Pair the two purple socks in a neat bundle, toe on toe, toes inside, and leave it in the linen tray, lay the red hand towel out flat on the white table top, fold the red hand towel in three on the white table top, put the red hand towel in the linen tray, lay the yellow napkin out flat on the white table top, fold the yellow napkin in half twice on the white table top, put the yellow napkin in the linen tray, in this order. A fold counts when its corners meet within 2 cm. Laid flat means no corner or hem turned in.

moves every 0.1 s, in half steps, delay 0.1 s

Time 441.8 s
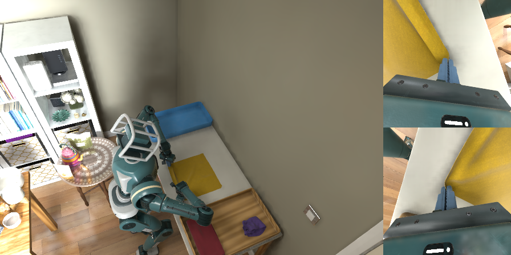C547 R502920473505599512539487591002e530834404 L475922542512599495409513540002e433843606

R500498497 L488498498492500504500
L487498497490500505500
R500500497 L486498498490500505500
L486498498490500505500
R498500499 L488498498492500504500
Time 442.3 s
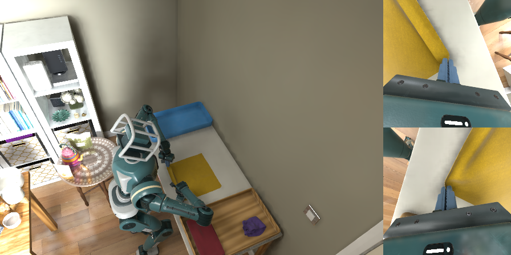C547 R502920472505599512539487591002e530834404 L472921541509599488409513538002e429843607

R500498497498500499515 L490498499493500505514
R500498494498498499508 L490500502496500502508
R499500492499500502512 L490500505499500502510
R496500492499500502500 L492498504500500503500
R496500489496500502504 L490498505502500504503
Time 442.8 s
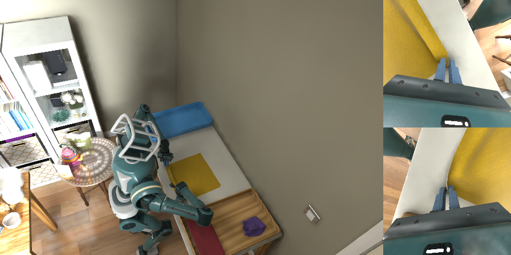C547 R502920471505599512538487591012e530834403 L469921541507598482408513538014e424842608

R495500488492500504500 L488500505504500508500
R494500485489500504503 L486502507504502511500
R493502484488500505500e504490517 L488502505505502512500
R492502485486500507500 L488502505507502514504e523496498
R493500486486500507500 L488500505507502514500
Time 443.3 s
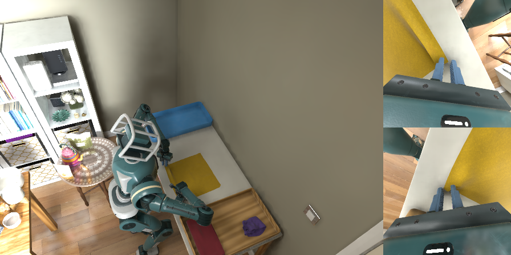C547 R500921468502600504539495592019e530833404 L466921542499599485408505539017e426842608

R495500488488500505505 L489500507505502512503
R496502489490500502500 L492502504504502508500
R498500496493500502505 L495500503503500505505
R502492501 L502492501
R505480504501500498505 L510482498498500499505
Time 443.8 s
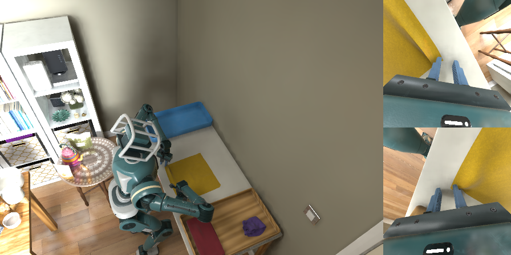C547 R499921465498600495539506592029e531831408 L463922544490599490408495540029e430841607

R508466509504500498500 L517466496498500496500
R511458515507500498504 L521456494498500496505
R514454517507500498500 L524452494497500495500
R513454516505500497500 L524454494497500495500
R511462512504500498500 L518464497498498496500
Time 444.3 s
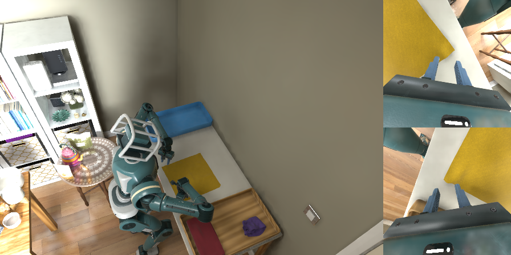C547 R501912468499600498539502592038e531826406 L468913542493599488408498540039e430838607

R508474509503500500500 L513476498498498496500
R505488504 L508486499
R502496501501500498505 L503494500500500500505
L500500500
R500500500500500500500
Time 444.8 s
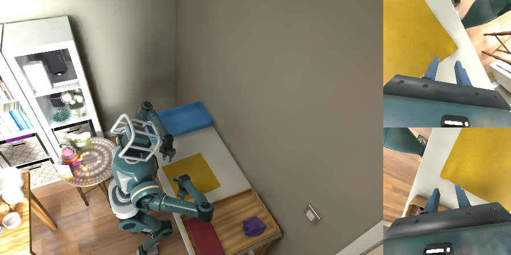C547 R503906470501600501539499592038e530823404 L471907542496599487408501539039e430836607

R500500500500500500497 L500502500500500500497
hold
L500500500
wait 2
R506496502500504500500 L506496502500496500500
R512492508500508500500 L512492505500492500500
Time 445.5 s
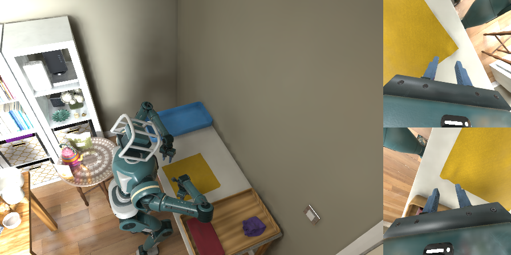C547 R503906470501600501539499592040e530823404 L471907542496599487408501539041e430836607

R519488511500514500500 L521488510501486498500
R525484513499518502500 L527486515501480498500
R531486516500520500500 L531488516503476500500e507488501
R533490517500522500500e500492506 L533492517503476500500
R535494517500524500500 L534496516503476500500
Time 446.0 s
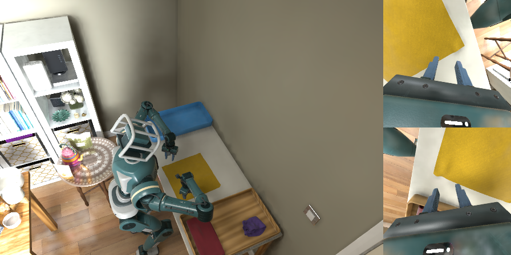C547 R509903473501600501551499586040e530822404 L476904545498599488403501525041e431834607

R536498520500524500500 L535498517501474498500
R537502521500524500500 L537502518501472498500
R542500522500526500500 L540500521503470500500
R544498522500528500500 L544500522503468500500
R547500522500530500500 L546498523503468500500
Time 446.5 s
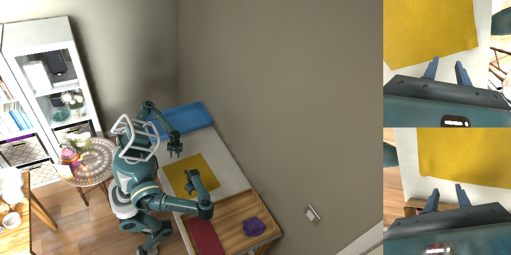C547 R519902478501600500569500573040e531821407 L486903549501599490400501501041e434833607

R550500524501532498500 L547500524503466500500
R551500527501532498500 L550500524503464500500
R552500528500532500500e505498525 L550500524504464501500
R553500527500532500500 L550500524504464501500
R555500528501534498500 L552500525503462500500
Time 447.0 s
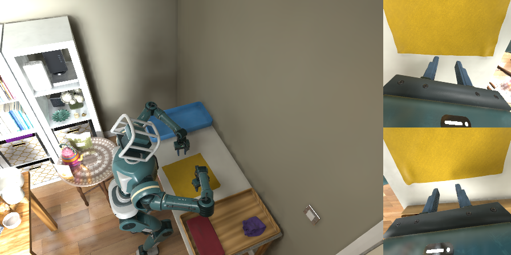C547 R532902484500600500587500550040e532822412 L499903556503600493405501469041e440833605

R553500527501534498500 L552500525503462500500
R553500527500534500500 L550500524504464501500
R553500527500532500500 L550500524504464501500
R549502526500530500500 L549500523503464500500
R547500524501530498500 L546500523503464500500
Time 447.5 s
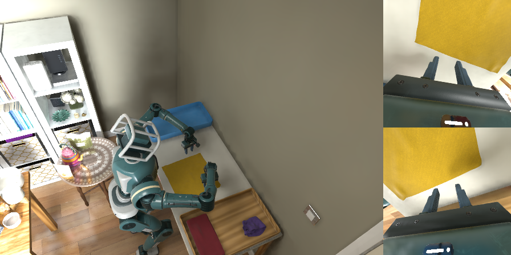C547 R547902491500600500598500521040e533824420 L512903562504600497421501439041e448834602

R546502523501530498500 L544502522502466501500
R544500522500528500500 L541502519502470501500
R540500521500526500500 L538500517502472501500
R537502518501524498500 L534500518502474501500
R534506516500524497500 L533504517502474501500
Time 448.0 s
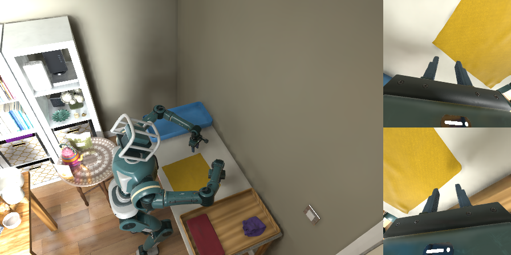C547 R559902497500600500600500494040e533827429 L524904568503600500443501418041e455834597

R531508516500524500500 L531508516502474501500
R530512517500522500500 L531512516502474501500
R528516513500520500500 L530516515502478501500
R522514511501516498500 L522516511502482501500
R516510509501510498500 L515512507503488500500
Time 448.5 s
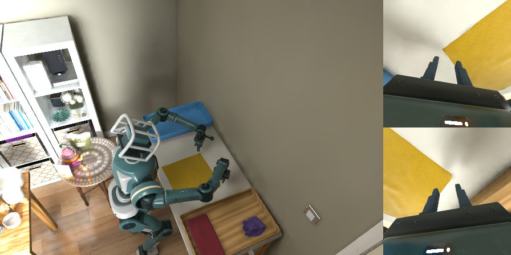C547 R568905501500600500596500474040e532830437 L532906572501600501463501407041e462836593

R507506504498506499500 L506504502501494498500
L502500501
R500500500500500500500
hold
hold
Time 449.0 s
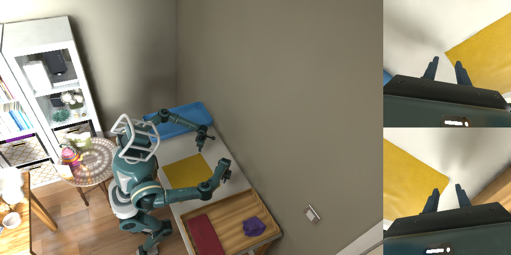C547 R570907502501600499595499469040e532832439 L534907573501600502469502405041e463837592

R503510500 L500512503
R504522501500500500503 L500526503499500502500
R506538502 L500542503e505512494
R507548501502500501495 L502548501497500500500
R506548500 L502548501497500500500
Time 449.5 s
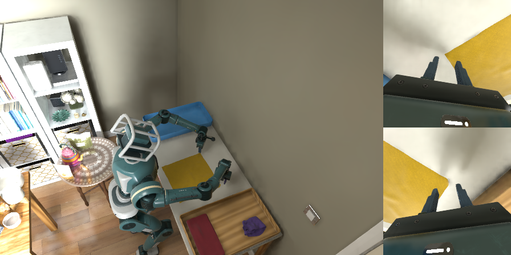C547 R571911502500600500595500469043e532834440 L534912573500600501468501405041e464839591

R504538501502500501500 L500542500
R502528501 L500530500
R500522500 L500520500
R500514500 L500514500
R500512500 L500512500
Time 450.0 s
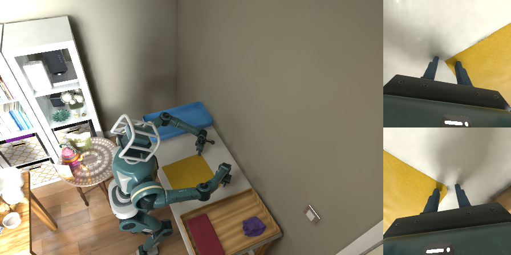C547 R572920502499600501595501469038e530841443 L534922573500600500469500405041e465843589

R500508500 L500510500
R500506500500500500496 L500508500500500500495
R499504502 L498508499
R496504502499500502495 L497508497500500500494
L498508496
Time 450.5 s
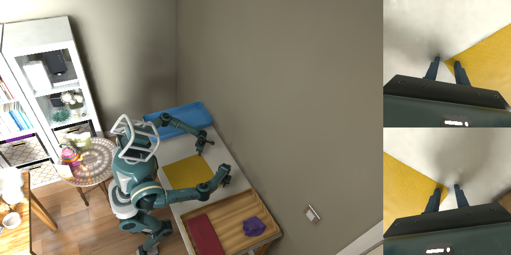C547 R571922502499600501595501469034e530842443 L534923573500600500468500405036e465844589

R496504502500500500496 L498508496499500502495
L497508495
R496504502500500500496 L495508496500500500495
R493504502 L497508495
R494504500500500503496 L495508496500500503496
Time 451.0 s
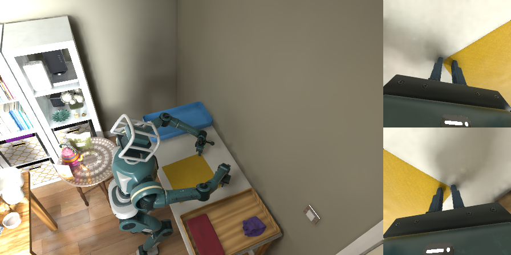C547 R570922503499600501595501469020e530842443 L534923572500600499468499405021e465844589

R496504502e499494504 L497508495
R496504502499500502495 L497508495499500502495
R493504502500500500500 L495508493
R494504500502500501497 L495508496499498502497
R496504502500500503500 L497508495
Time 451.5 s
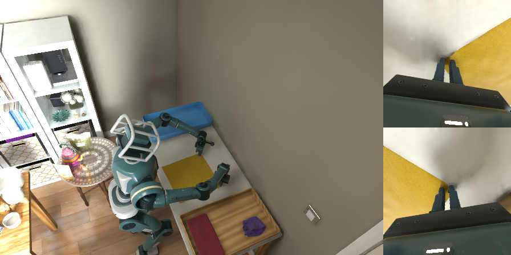C547 R569922503498600501595502469011e530841443 L533923571500600498468498405012e465844589

R496504502500500503497 L497508495499500502497
R493504502500500503500 L497508495496500502500
R494504500502500504505 L497508497496500502500
L497508497499500502504
L497508497499500502500
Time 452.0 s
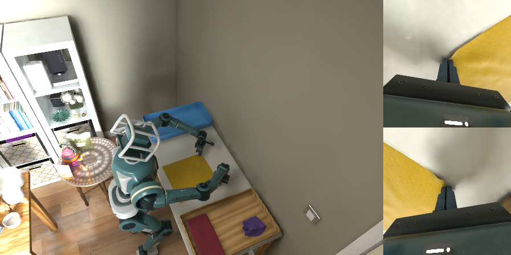C547 R568922503496600502595505469002e530841443 L533923569499600496469496405003e465844589

R499504502499500502497
L497508497499500502495
hold
hold
hold
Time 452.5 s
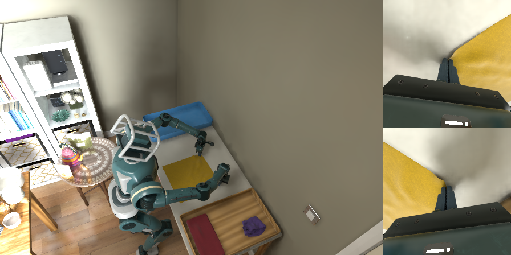C547 R568922504495600502595505469001e530841444 L533923569499600495469495405002e465844589

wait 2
R495496496500496500500 L494500498500506500500
R491486495500490500500 L490490494501512498500
R486470491500482497500 L484474491501518498500
R481460489500476497500 L479460490501524496500
R478458486500472497500 L478458489501526496500
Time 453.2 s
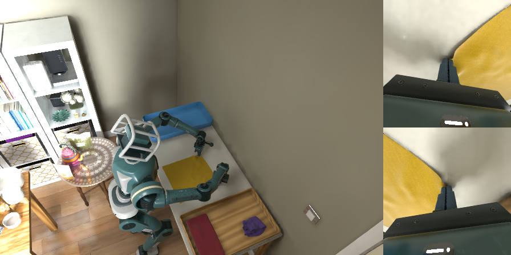C547 R566919503496600501597504476001e531838441 L531921568499600496461496408002e463843591

R476460488498472499500 L478460486501526496500
R473462488498474499500 L473464485500526497500
R470464485500476497500 L469464484500524497500
R467464483500478497500 L466464482500522497500
R463464482498478499500 L464464480500522497500
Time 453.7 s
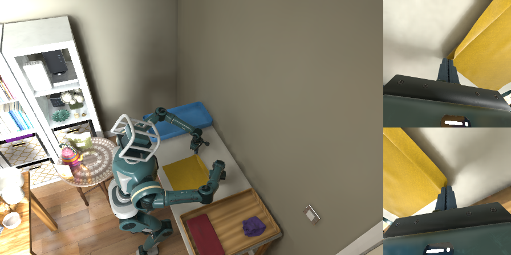C547 R559908500498600500600502500001e533830432 L524910564503600497441499419002e457837596

R460468482500478500500 L461466481500522497500
R459470481501478498500 L459470481498524496500
R460476479500478497500 L459476481498524496500
R460484479498478499500 L459484481500522497500
R460490479498478499500 L459490481498522499500
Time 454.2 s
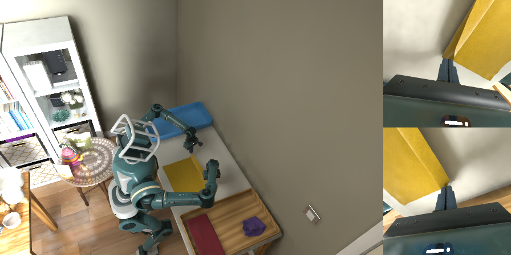C547 R548900495501600500598499520001e533823423 L514902559506600495425501433002e449834601

R460494479501476498500 L459494481497522497500
R457496479501476498500 L459494481498522496500
R459496481501478498500 L459496481500522497500
R458496478498478499500 L459496481498522499500
R458498478498478499500 L456498481497522497500e474492509
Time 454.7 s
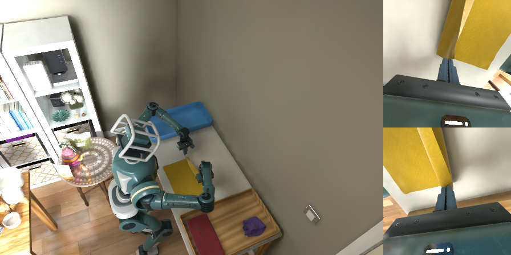C547 R537898490502600501592497540001e532821416 L503900554508599493414503450002e442833604

R458498478501478498500e496490481 L456498481497522497500
R459498481501478498500 L456498481500522497500
R461498481501478498500 L457498479500522497500
R459502481501476498500 L457500479497522497500
R459506481501476498500 L457504482497522497500
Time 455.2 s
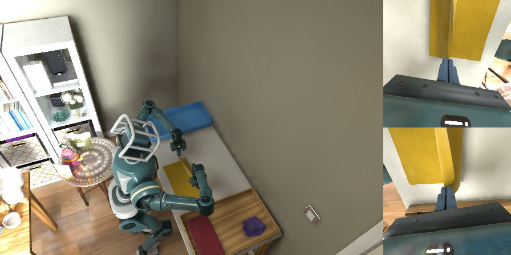C547 R526897484504600503582495558001e531819411 L491899549509599490405505468002e435832607

R458510478501478498500 L456510481497524497500
R458518478501478498500 L456518481497522497500
R458524478501478498500 L456526481497522497500
R457532479500478500500 L455532483498522499500
R460534482501478498500e502512501 L457534482498522499500
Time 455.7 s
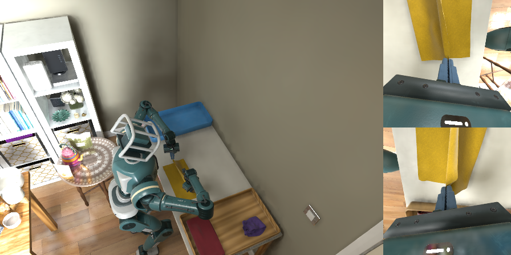C547 R514901479505600505568493573001e531821407 L480903544509598485401507488002e428834608

R463536482501478498500 L460534485497522497500
R467534483501478498500 L466534487497522497500
R470536485501474498500 L469534490496524499500
R473536488501472498500 L473536488496526499500
R475536489503472500500 L475538489496526499500
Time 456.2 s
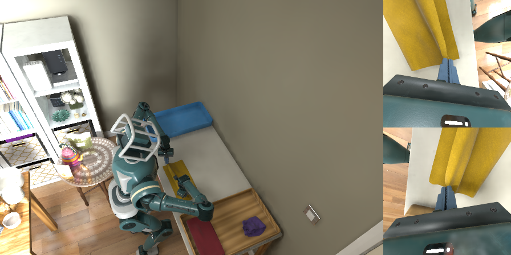C547 R505910475505600508551491586001e531825407 L470912540508598481401509508002e423838608

R478536489503474500500 L478536492497526497500
R484530491501480498500 L484528494497522497500
R490522494501486498500 L488520495498516499500
R494512498 L493510499
R498504499500498500500
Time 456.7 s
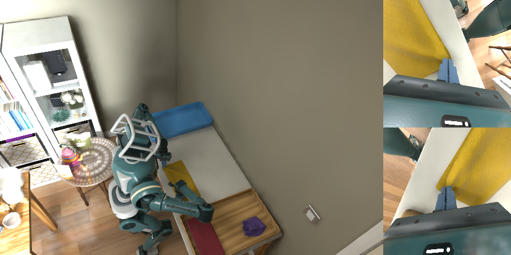C547 R499918472504599510532489594001e531831407 L465920538505597477405511528002e422841608

hold
hold
R499500502 L501500498
R496500502
R495502503 L501502498
R496502502500500500514 L501502498500500500514
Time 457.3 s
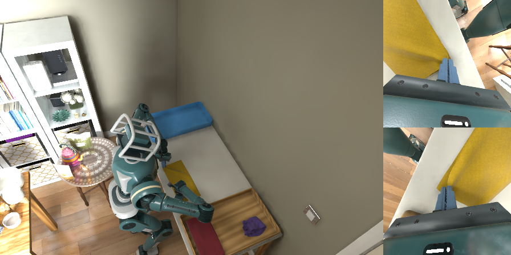C547 R499919472504599510531489594001e531831407 L465920538505597477405511529002e422841608

R496502499500500500508 L498500499499500502508
R495500493500500500507 L494500500499500502508
R496500489499500502500 L492500504500502503500
R496500489495500503503 L489500504502502504505
R496502489489498504500 L490500505504502508500
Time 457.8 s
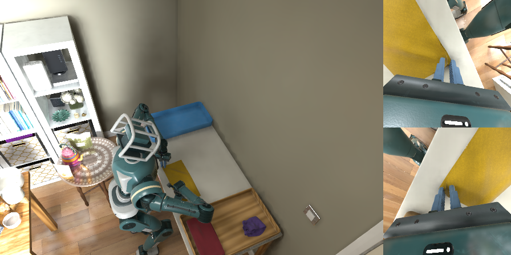C547 R498919471504599510531489594013e531832407 L464920538503597477405510529013e422841608

R496502489486498504503 L490502502504502514500
R498502487485500506500 L492502504506504515500
R498502490485500506503 L493500502506504515506
R498502493487500502500e506492524 L493498502505502512500
R498500496492500501505 L497498503504502508504
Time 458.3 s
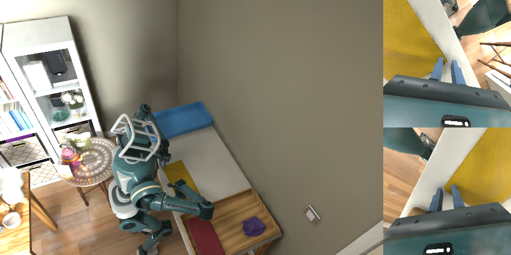C547 R497920468499600498531502595022e532831411 L461921539492598481405498532022e427841607

R500492500 L503492500e510492501
R502482507502500501506 L510482501498500499506
R503470515503500500500 L516470503498498496500
R503462521506500500505 L522462505498498496506
R505456522507500498500 L526458504497500495500
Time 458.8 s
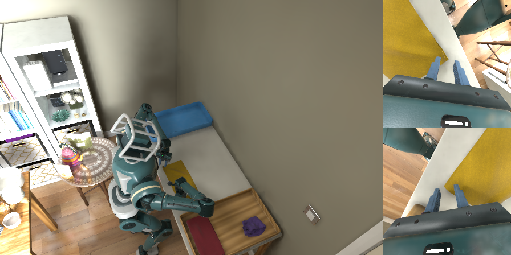C547 R497917469499600495531505595033e532827413 L463917539490598481405496532032e428839607

R506458521507500498500 L526456504498500493500
R503466515504500498500 L519464503500498494500
R502476513 L513476500
R500488506501500498500 L508488499
R500496503501500498505 L504498501498500499505
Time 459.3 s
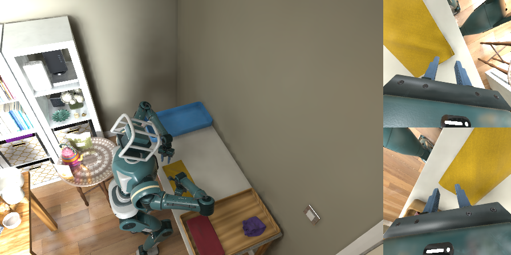C547 R498907474500600500531500595038e532822413 L468907540494598480405501531038e427836608

R500500500
L497500500500500500497
R500500500500500500497 L498500499
hold
R500500500
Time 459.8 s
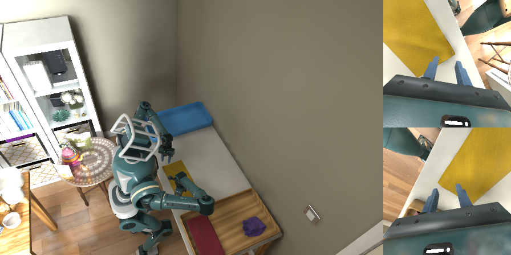C547 R498906474501600500531499595040e532822413 L469907540495598480405501531040e427835608

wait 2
L507498504500496500500
R500498503 L515496507503492500500
R498496506500498500500 L524492512504486498500
R496496507500494500500 L528492516504482498505
R495496509500494500500 L531492519506478500500
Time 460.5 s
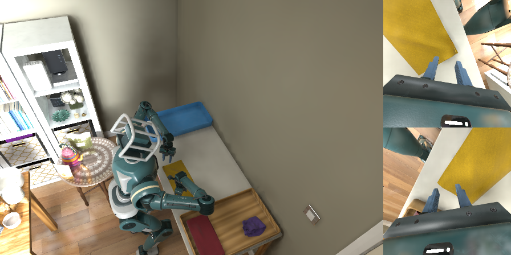C547 R498906475501600500530499595040e532822414 L472906541496598481403501526040e428835608

R494494510500494500500 L531492519506476500500
R492492512500492500500 L533494517507476498497e514490499
R491492514500490500500e500492518 L531496516507476498500
R490492515500490500500 L533496517506472500500
R490492518500490500500 L534494521506468500500
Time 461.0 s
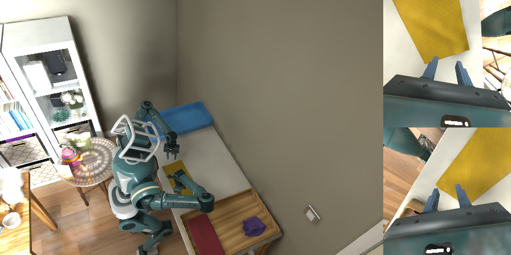C547 R496904478501600500523499597040e532821417 L480904546501599486400501505042e431833608

R489496519500490500500 L534496521507468501500
R490496521500490500500 L537496521507466501500
R489496519502490501500 L536496520507464501504
R489498519502490501504 L534496518509462502500
R488498524500490500500 L531496519509462502500
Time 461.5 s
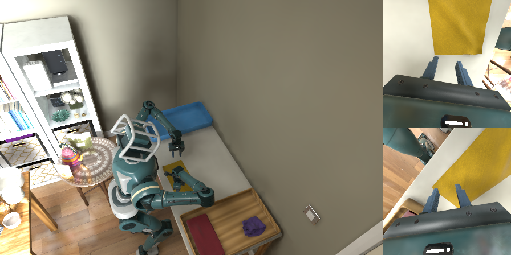C547 R493903483501600501514499599040e532820424 L489903551503600492403501474043e435832606

R488498527500490500497 L530498517506462502497
R484500531500488500500 L525500516504462501500
R479500534500486500500 L521500512506462502500
R476500540502486501500 L516498509505462504500
R477500543503484500500 L510498506503462503500
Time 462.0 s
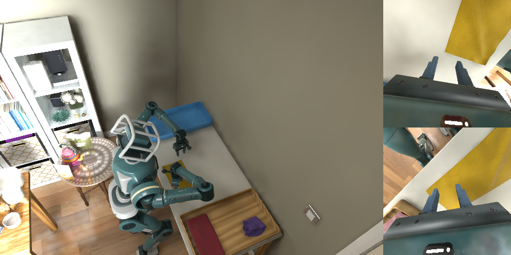C547 R489903490501600501504499600041e532820434 L496903556502600499419501442043e440832605

R476500547503484500500e490500555 L503500503502464501500
R473500551503484500500 L500502500502464501500
R472500552502484501504 L498502499503464503500
R473500551502484501500 L498504499503464503500
R476500550503484500500 L498502499502464501500
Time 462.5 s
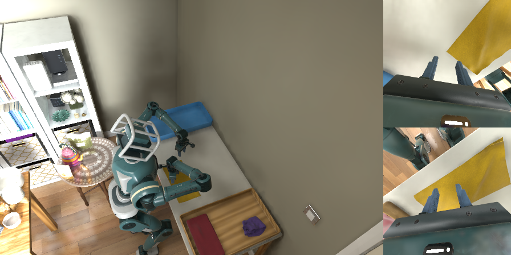C547 R482903503500600502489498599044e529822448 L497903556499600502443501418043e443832604

R476500550503484500500 L498502499500462503500
R476500547502486501500 L498504496500462503500
R477500546502486501500 L498504496502462501500
R478500542500488500503 L497504497502464501500
R479500540501488498500 L497504497499464502500
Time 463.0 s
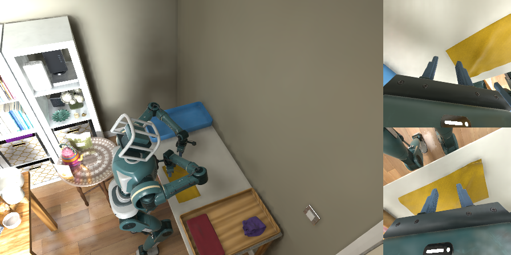C547 R475903516499600504475496597045e525824460 L497903555497600502475502403043e444833603

R481502539503490500497 L497506497499464502500e504498498
R482504534502490501500e480502530 L498506496502466501500
R483504533500490500500 L497504495502468501500
R482506537500490500500 L495504496500470500500
R482512534500490500500 L496508499499472502500
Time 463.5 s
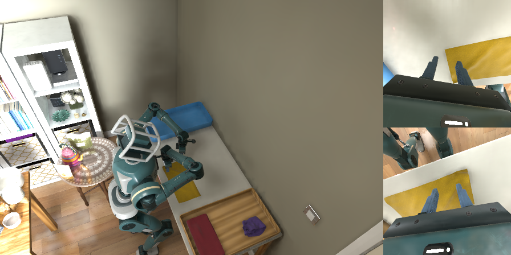C547 R470903525499600504466496594043e519825469 L496905554495600501506502400043e444833603

R483512535500490500500 L497508497500472500500
R483512533500490500500 L498508496500472500500
R483512530500492500500 L498510496500474500500
R487510525501494498500 L498512496500476500500
R490508521503494500500 L495512496500478500500
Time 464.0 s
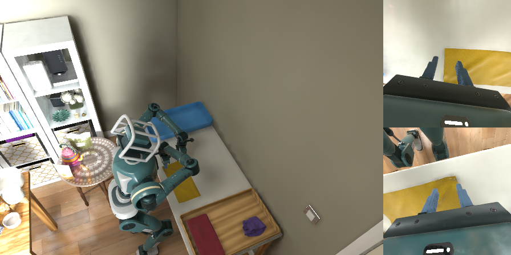C547 R465906534499600503458497591043e513829477 L495907553495600500532502405043e444835603

R493506515502496501500 L495508496500482500500
R495504509 L498506499500488500500
R496502505500498500500 L500504500500494500500
hold
R500500500500500500500
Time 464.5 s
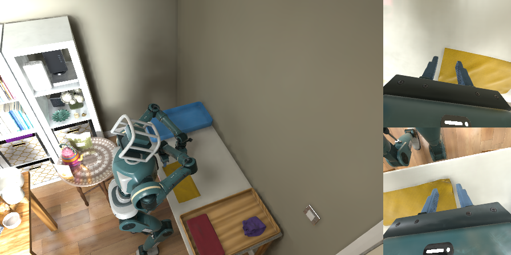C547 R463908538498600504455496589043e511830480 L495909553495600499545502411043e444836603

hold
R502502501
R502510501498500499500 L500510500500500497500
R502520501497500497503 L502520501
R502532504494500498500e488532508 L502534504500500494500
R503542505493500496496e488552508 L503542505501500493503e494516500
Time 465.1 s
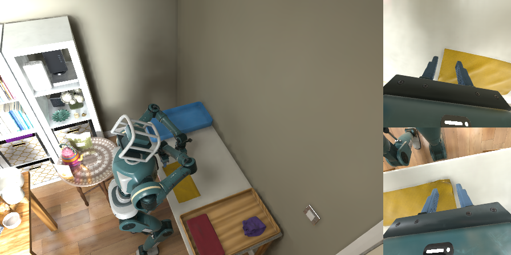C547 R463910538499600503455497589046e510831481 L495911553496600499545501411043e443837604

R502544504494500498500e488556505 L503542503501500493500
R500536503496500499500e490556499 L500536503500500494496
R500522503498500499500 L502522501
R500520500e494528498 L500520500
R500516500e498528496 L500516500
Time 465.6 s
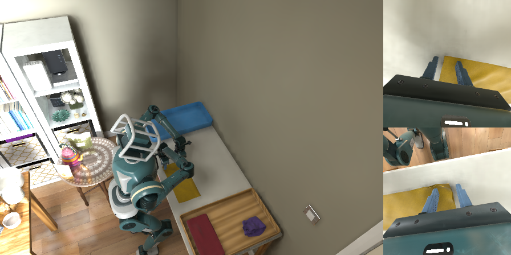C547 R464919539501600498455502589042e507844481 L495920554501600499545499411042e442840603

R500512500 L500512500
R500508500 L500508500
R501506498500500500495 L501504498500500500495
L501504498
R504504495498500499492 L503504497500500500492
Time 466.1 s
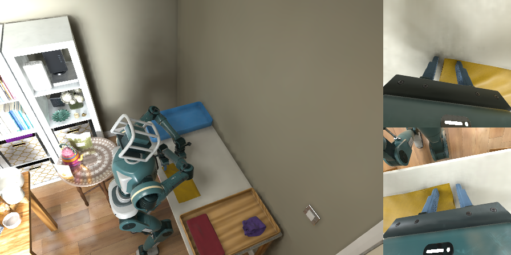C547 R464922539501600498455502589041e507848481 L496923554501600499545498411040e443842603

R502506494 L503504497
R502506494500500500495 L503504497500500500496
R504504493 L501504496
R502506494500500500495 L501504496499498502495
R502506494498500499500 L502504494497500500500
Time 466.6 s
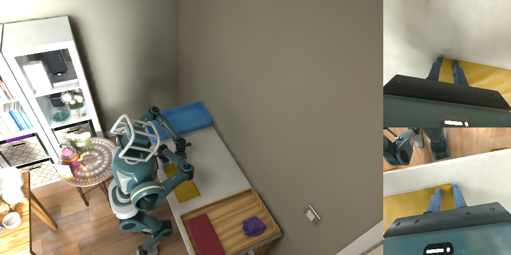C547 R464922538502600497455503589027e507847480 L496923552501600498545498411028e444842603

R505506494497500500495 L504504495498500499495
R505506494497500500500 L504504495
R505504494498500499494 L502506494498500499495
R504506493497500497500 L502506494
R502506494496500499496 L503506497497500500495
